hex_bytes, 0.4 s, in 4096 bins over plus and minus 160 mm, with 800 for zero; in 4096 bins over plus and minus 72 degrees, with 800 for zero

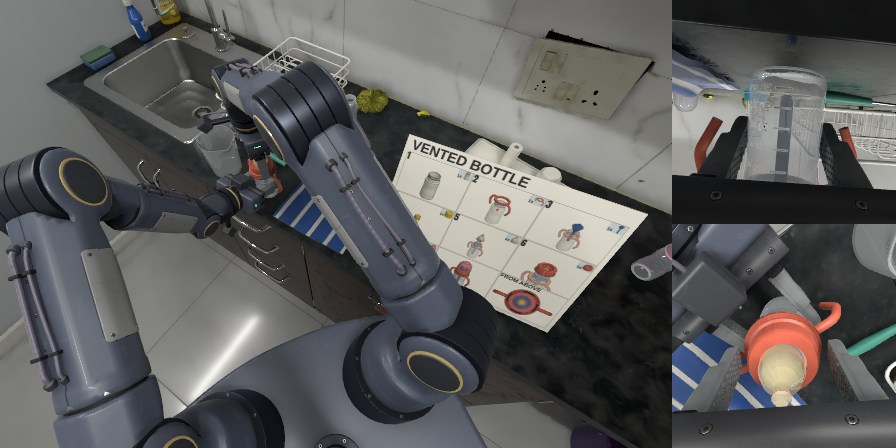R -185 600 535, 0 100 0, -38 0 92, 71. L -183 665 537, 49 37 79, -85 0 53, 56. Base. Head -23 59. Camera 715, 0 86 51, 100 0 0

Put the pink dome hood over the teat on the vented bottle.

7FF7F15CF80080080059E8008057FD80080080094C800800800800800
